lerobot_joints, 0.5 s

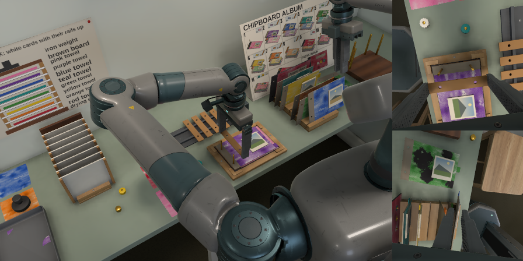R joints 103 46 -103 82 -73 103 -66, 612 -371 173, -28 -4 -96, -94 -19 28, 16. L joints 98 26 -105 114 -87 77 8, 521 69 80, 0 0 -100, 98 19 0, 119. Torso joints 630. Camera -183 380 966, 66 -18 -73, -33 -94 -7
{"right_j1.pos": 103.2, "right_j2.pos": 46.0, "right_j3.pos": -102.8, "right_j4.pos": 82.0, "right_j5.pos": -73.1, "right_j6.pos": 102.5, "right_j7.pos": -65.9, "right_grip.pos": 13, "left_j1.pos": 98.5, "left_j2.pos": 25.7, "left_j3.pos": -104.5, "left_j4.pos": 113.9, "left_j5.pos": -87.4, "left_j6.pos": 76.9, "left_j7.pos": 8.0, "left_grip.pos": 93, "t1.pos": 629.6}

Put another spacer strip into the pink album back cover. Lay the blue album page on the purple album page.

{"right_j1.pos": 102.8, "right_j2.pos": 46.5, "right_j3.pos": -103.0, "right_j4.pos": 83.0, "right_j5.pos": -73.7, "right_j6.pos": 101.7, "right_j7.pos": -65.5, "right_grip.pos": 13, "left_j1.pos": 98.5, "left_j2.pos": 25.7, "left_j3.pos": -104.5, "left_j4.pos": 113.9, "left_j5.pos": -87.3, "left_j6.pos": 76.9, "left_j7.pos": 7.9, "left_grip.pos": 89, "t1.pos": 629.6}
